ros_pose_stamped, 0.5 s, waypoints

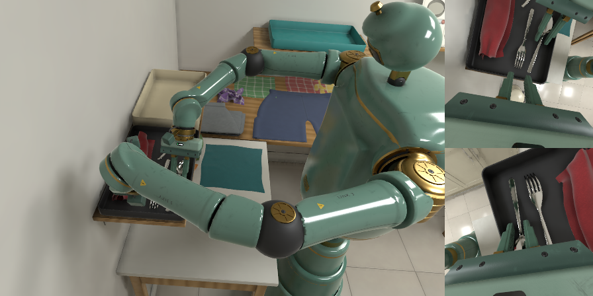R 539 47 345, 5 47 -88, 99 -11 0, 21. L 591 180 423, 0 -42 -91, -100 0 0, 24. Base. Camera 417 648 1028, 0 -74 -68, -100 -5 5
right_pose: {position: {x: 0.5387, y: 0.0474, z: 0.3453}, orientation: {x: -0.723, y: -0.647, z: -0.183, w: 0.162}}
right_gripper: {position: 0.0205}
left_pose: {position: {x: 0.5914, y: 0.1797, z: 0.4226}, orientation: {x: 0.692, y: -0.690, z: 0.153, w: 0.150}}
left_gripper: {position: 0.0236}
base: {forward: 0.0000, left: 0.0000, turn_left: 0.000}

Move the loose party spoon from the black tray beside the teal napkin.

right_pose: {position: {x: 0.5390, y: 0.0475, z: 0.3452}, orientation: {x: -0.723, y: -0.647, z: -0.183, w: 0.162}}
right_gripper: {position: 0.0125}
left_pose: {position: {x: 0.5915, y: 0.1796, z: 0.4225}, orientation: {x: 0.692, y: -0.690, z: 0.153, w: 0.150}}
